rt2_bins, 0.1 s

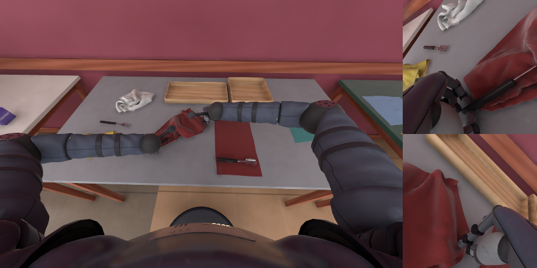R 608 -29 18, 3 2 -100, 99 15 3, 0, tips 11 46 123, 24 46 124, 6 65 124, -10 43 56, -22 42 51. L 450 239 -5, 0 0 -100, -71 -70 0, 0, tips 18 -35 105, 19 -55 107, 6 -43 71, -10 -40 63, -21 -39 57. Base. Head 0 54. Camera 123 0 585, 58 0 -81, 0 -100 0

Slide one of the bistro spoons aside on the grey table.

0 128 128 128 128 128 128 255 128 128 128 128 128 128 128 128 128 128 128 128 128 128 128 128 128 128 128 128 128 255 128 128 128 128 128 128 128 128 128 128 128 127 128 128 128 128 128 128 128 128
